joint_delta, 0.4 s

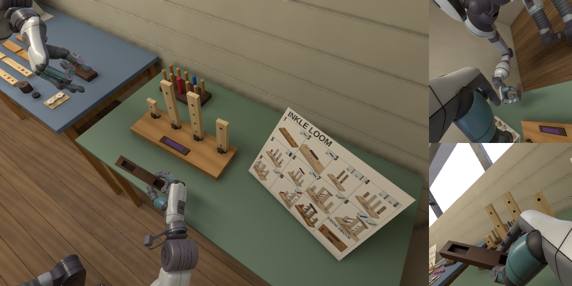R joints 48 33 -12 126 85 -46 28, 619 -31 906, -12 94 -31, 91 23 34, 15, tips 21 33 153, 23 81 155, 9 55 79. L joints 147 71 -78 111 138 -78 -97, 608 249 1180, 57 -35 -75, 63 76 12, 37, tips 21 -19 153, 21 -97 155, 9 -54 93. Torso joints 281. Base. Camera 544 -456 1637, 36 46 -81, 76 -65 -3

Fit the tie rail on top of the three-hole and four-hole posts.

R510438531487622528513485t504527492i505473490m500500500 L455464528503563513342500t500500500i500500500m500500500 B500500500
